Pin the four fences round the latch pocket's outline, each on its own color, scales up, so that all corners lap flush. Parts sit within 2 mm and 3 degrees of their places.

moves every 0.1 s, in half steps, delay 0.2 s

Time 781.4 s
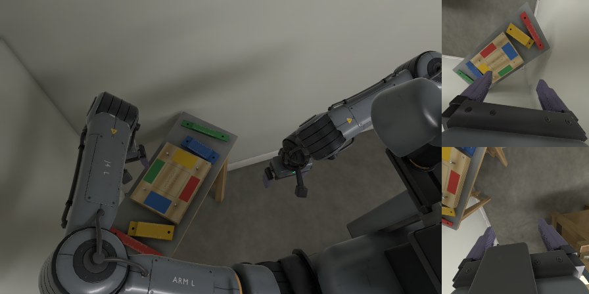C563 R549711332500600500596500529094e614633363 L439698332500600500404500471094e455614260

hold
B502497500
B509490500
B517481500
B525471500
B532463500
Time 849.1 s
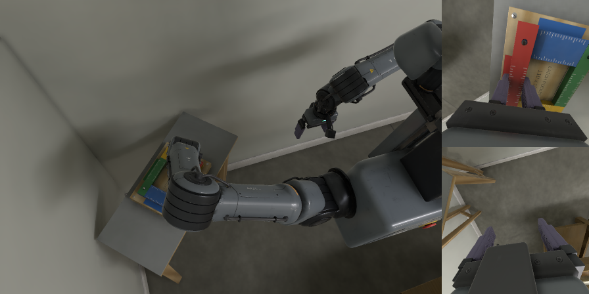C563 R584736387500600500596500529094e649658418 L473767345500600500411500545029e488643294

L500502500
L499502498
L500504500
hold
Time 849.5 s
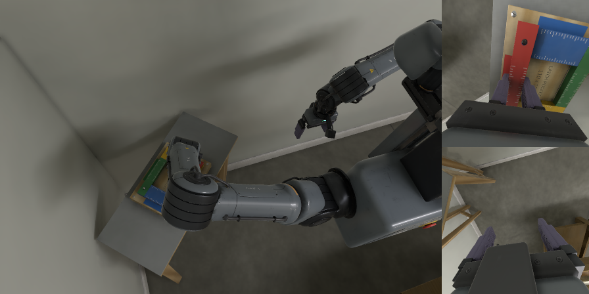C563 R584736387500600500596500529094e649658418 L473768345500600500411500545029e487644295

L500502500
L500504500
L500504500
L500502500
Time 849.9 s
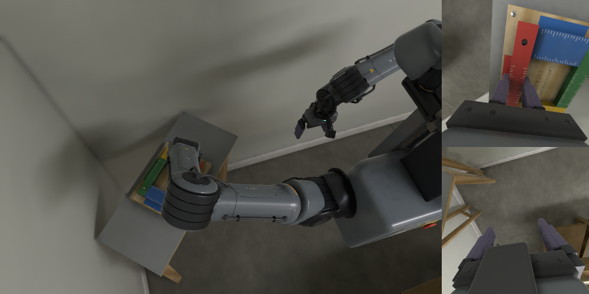C563 R584736387500600500596500529094e649658418 L473768345500600500411500545029e487644295

L500504500
L498504501
L500504500
L500504500
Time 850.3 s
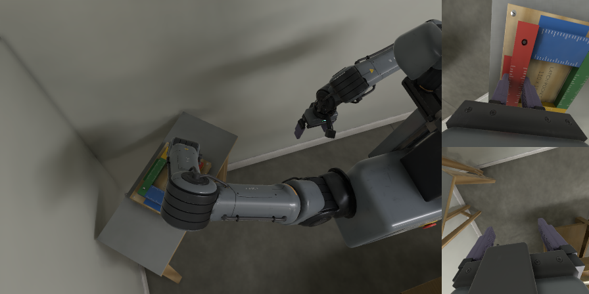C563 R584736387500600500596500529094e649658418 L473769346500600500411500545029e487645295

L500504500
L500504500
L500504500
hold
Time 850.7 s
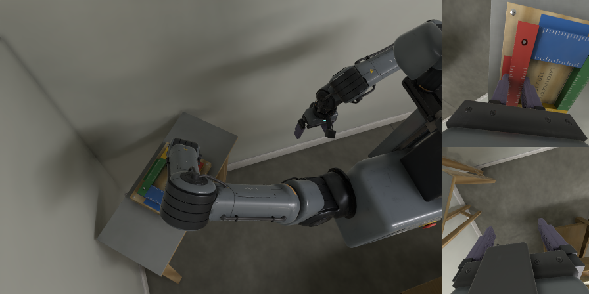C563 R584736387500600500596500529094e649658418 L473770346500600500411500545029e486646295

L500502500
L500504500
L500504500
L500504500
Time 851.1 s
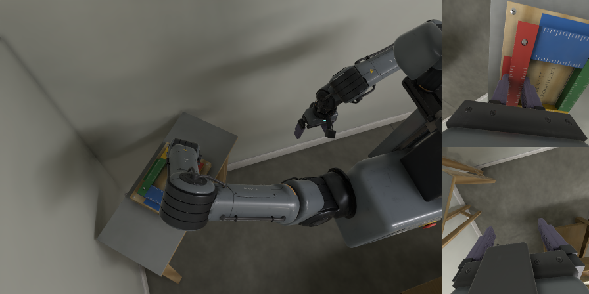C563 R584736387500600500596500529094e649658418 L473771346500600500411500545029e486647295

hold
L500502500
L500504500
L499504498
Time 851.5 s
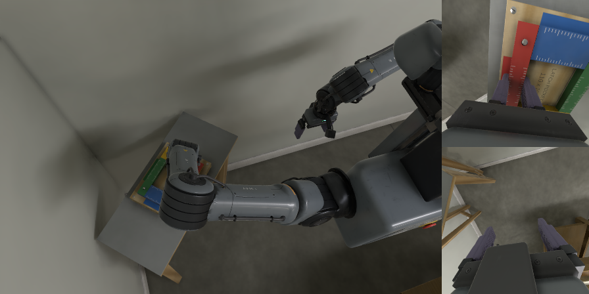C563 R584736387500600500596500529094e649658418 L473772346500600500411500545029e485647295

L497504500
L498504501
L500504500
L500506500
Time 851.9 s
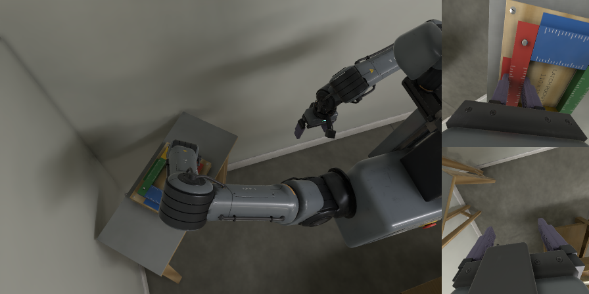C563 R584736387500600500596500529094e649658418 L473773345500600500411500545029e485648296

L500508500
L500500500
hold
hold
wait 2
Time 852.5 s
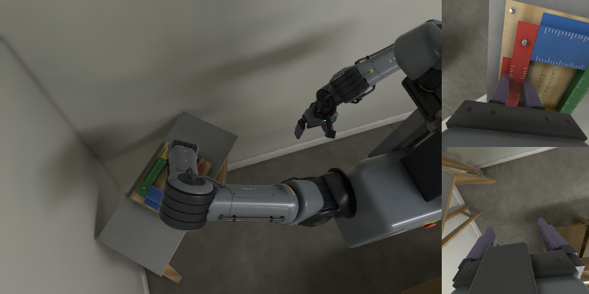C563 R584736387500600500596500529094e649658418 L473773346500600500411500545029e485648296

hold
L500500500500500500517
hold
hold
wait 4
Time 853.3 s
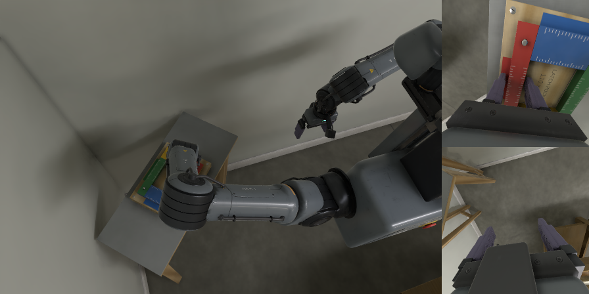C563 R584736387500600500596500529094e649658418 L473773345500600500411500545046e485648296

hold
L500488500
L500474500
L500460500
L502448499500500500516
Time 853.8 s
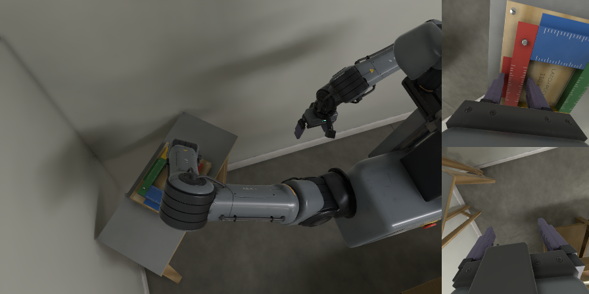C563 R584736387500600500596500529094e649658418 L473771346500600500411500545046e485647295

L505438494
L509434486500500500528
L515436476
L519438468499500498519
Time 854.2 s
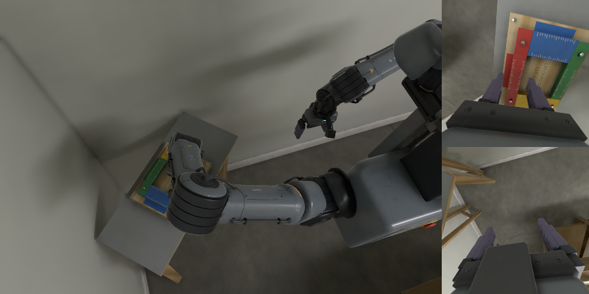C563 R584736387500600500596500529094e649658418 L474759345500600500411500545057e491639292

L521442464e544470449
L524446462500500500507e538492431
L527452457e535506421
L531458451499500498503e535516421
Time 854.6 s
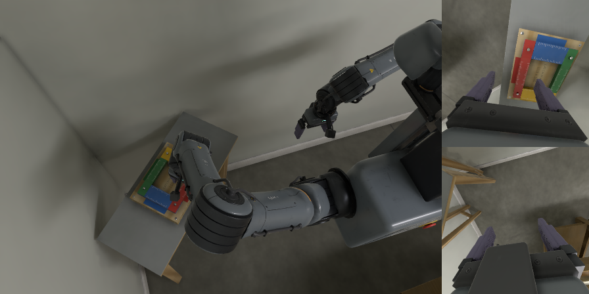C563 R584736387500600500596500529094e649658418 L479744336500600500411500545090e503631279

L529464453e530522424
L526472458e524528432
L519482465500500500500e517530447
L515490473e511526462
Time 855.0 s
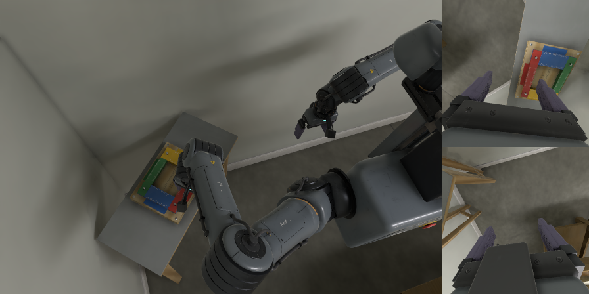C563 R584736387500600500596500529094e649658418 L484736327500600500411500545093e509634266

L509494486
hold
hold
hold
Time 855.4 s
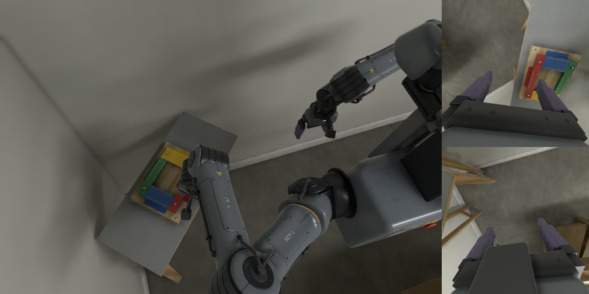C563 R584736387500600500596500529094e649658418 L487734323500600500411500545093e512638257

hold
hold
hold
hold
